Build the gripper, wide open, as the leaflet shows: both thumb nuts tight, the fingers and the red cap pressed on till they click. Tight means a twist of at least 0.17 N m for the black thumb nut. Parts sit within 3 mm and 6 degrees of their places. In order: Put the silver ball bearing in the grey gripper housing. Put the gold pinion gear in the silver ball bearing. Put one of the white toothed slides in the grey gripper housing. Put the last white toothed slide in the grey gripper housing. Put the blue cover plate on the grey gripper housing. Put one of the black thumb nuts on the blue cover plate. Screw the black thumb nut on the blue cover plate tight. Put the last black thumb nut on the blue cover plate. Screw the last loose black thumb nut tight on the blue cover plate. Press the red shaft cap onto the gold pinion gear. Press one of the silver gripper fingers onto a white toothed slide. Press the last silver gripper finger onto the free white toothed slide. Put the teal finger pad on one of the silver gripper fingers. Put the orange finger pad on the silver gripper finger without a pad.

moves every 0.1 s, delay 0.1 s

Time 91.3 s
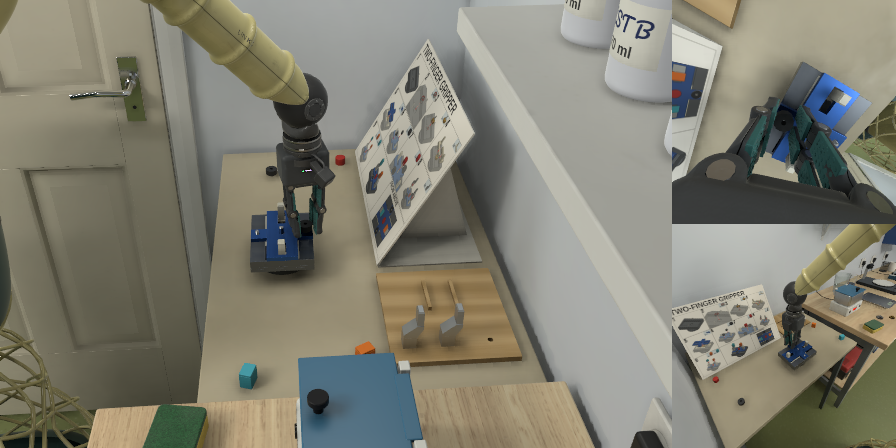C535 R484685519500600501403500474034e412543471

hold
R500501501499492500500e505502493
R500501501500472500500
R500500500500456500500
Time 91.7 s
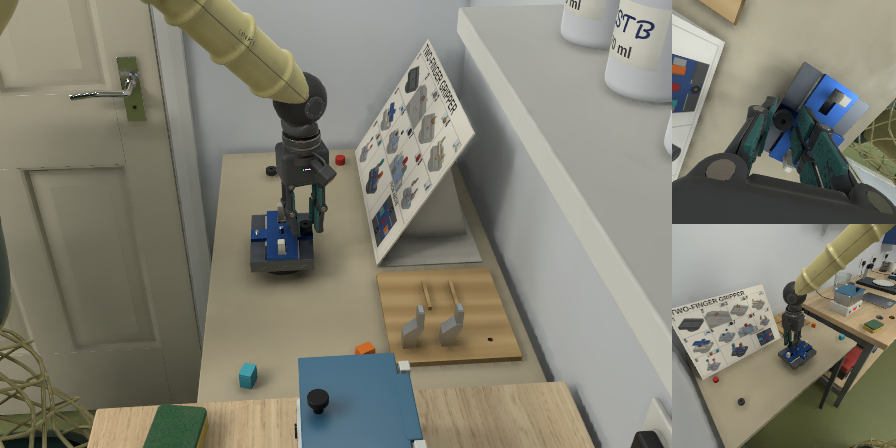C535 R484685519500600500410500456030e415544466

R500500499500450500500
R499500500500449500500e522511463
R499500501500450500500
R500500500500450500500
